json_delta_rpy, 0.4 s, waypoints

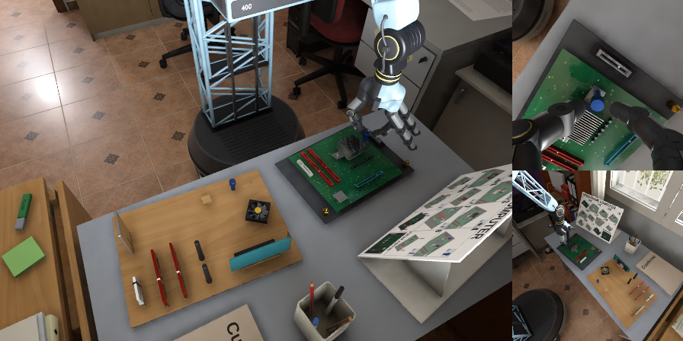R 662 91 832, 0 0 -100, 79 61 0, 28, tips 0 -27 176, 30 123 158, 0 24 177, -30 125 157. Camera 1146 -508 1552, -55 27 -79, 45 89 -1

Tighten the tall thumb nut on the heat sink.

{"arm": {"position": {"x": -1.2, "y": -0.2, "z": -14.7}, "rotation": {"roll": 0.0, "pitch": 0.1, "yaw": -7.3}, "thumb": {"thumb_x": 0.0, "thumb_y": -0.1, "thumb_z": 0.3}, "index": {"index_x": 0.0, "index_y": 1.6, "index_z": -0.7}, "middle": {"middle_x": 0.0, "middle_y": 0.4, "middle_z": 0.1}, "ring": {"ring_x": 0.0, "ring_y": -0.1, "ring_z": 0.2}}}
